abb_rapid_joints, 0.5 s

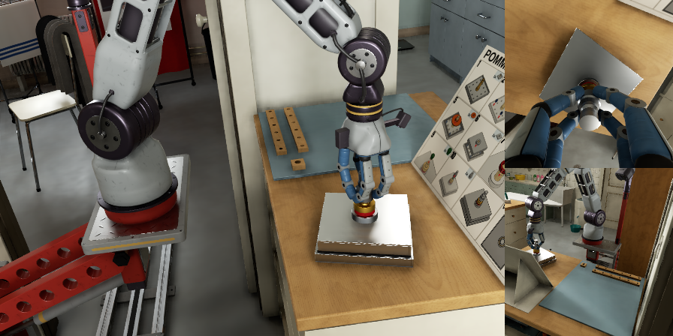R joints 23 23 114 -1 44 48, 730 -194 102, -1 0 -100, 32 -95 0, 11, tips 19 -14 146, 18 14 146, -18 8 146, -18 -7 146. Torso joints 403. Base. Camera 519 -952 600, 2 87 -48, 99 -8 -11
MoveAbsJ [23.4,22.6,113.9,-0.6,43.9,48.4], vmax, fine, tool0;
g_MoveTo 11.4;
Set_thumb [18.7,-13.6,146.2];
Set_index [18.4,13.8,145.7];
Set_middle [-18.4,7.6,145.7];
Set_ring [-18.4,-6.6,146.0];
Set_torso [402.9];
Set_base [0.0,0.0,0.0];

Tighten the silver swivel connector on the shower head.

MoveAbsJ [23.1,22.7,113.8,-0.8,43.7,112.9], vmax, fine, tool0;
g_MoveTo 0.0;
Set_thumb [18.3,-4.5,142.6];
Set_index [18.4,1.9,141.3];
Set_middle [-18.4,-0.6,141.9];
Set_ring [-18.4,4.2,140.4];
Set_base [0.1,0.1,0.0];
